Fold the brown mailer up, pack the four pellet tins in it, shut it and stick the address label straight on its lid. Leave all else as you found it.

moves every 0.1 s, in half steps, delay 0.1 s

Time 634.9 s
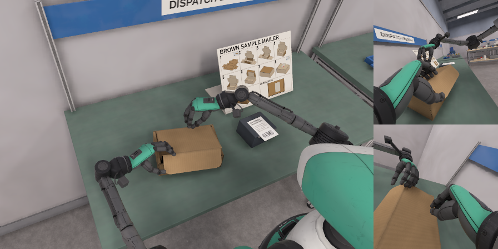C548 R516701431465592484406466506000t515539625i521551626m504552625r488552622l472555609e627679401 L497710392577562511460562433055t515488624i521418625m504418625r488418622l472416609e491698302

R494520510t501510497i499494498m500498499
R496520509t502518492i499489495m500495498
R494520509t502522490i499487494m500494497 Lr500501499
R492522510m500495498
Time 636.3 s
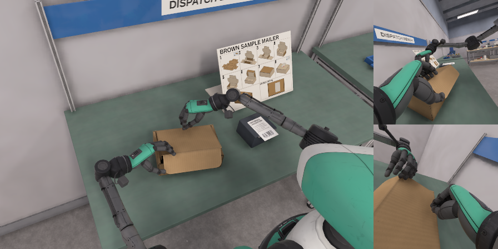C548 R513709434466593484406466506000t515545623i521552626m504549624r488551622l472553609e623681400 L497708393577562511460562433056t515488624i521418625m504418625r488418622l472416609e491698303

R500502500 L499482508r499501500
R500502500 L497480507
R500502500 L497482507
L497480507
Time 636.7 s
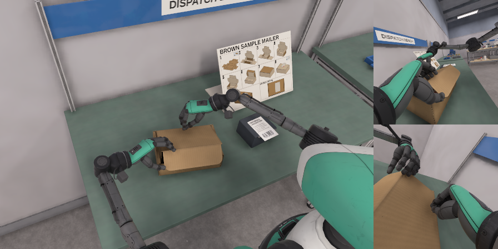C548 R513709435466593484406466506000t515545623i521552626m504549624r488551622l472553609e623681400 L496705394577562511460562433056t515488624i521418625m504418625r487418622l472416609e490696305

L497480507r500501499
L497480507r501500499
L497482507t499500500r501499500
L497480507
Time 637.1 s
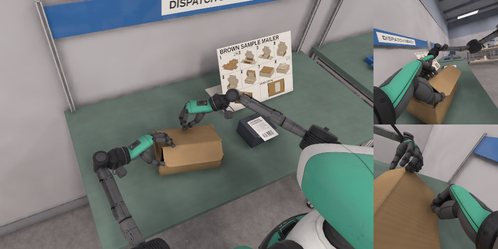C548 R513709434466593484406466506000t515545623i521552626m504549624r488551622l472553609e623681400 L496701396577562511460562433056t516488624i521418625m504418625r488418621l472416609e490694306

L496480505500498500500
L500478496502490501500e493510475
L501476486506482502500
L503476477509480504500
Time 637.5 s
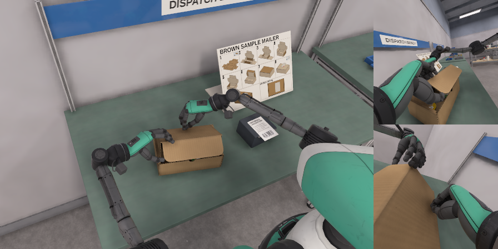C548 R513709435466593484406466506000t514545623i521552626m504549624r488551622l472553609e623681400 L495696396576563517463563431056t515488624i521418625m504418625r488418622l472416609e489696302

L503476477509478504500t500499500r500501500
L509486482509476506500t500495500i500503500m501501500
L519498486509476506500t500498500i500502500m500502500r500502500l500501500
L522502487509476504500t500496500i500503500m500501500
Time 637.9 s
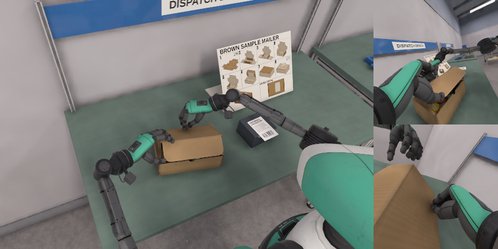C548 R513709435466593484406466506000t514545623i521552626m504549624r488551622l472553609e623681400 L497693392569564533472566430052t515486624i521420625m504419625r488418622l472416609e490703290

L525504486509476504500t500501500m500502500r500502500l500502500
L523504486509476506500t500497500i500502500m501500500
L522504487509474506500t500499500m500502500r500502500l500502500
L522502487509474504500t500496500i500502500m500501500
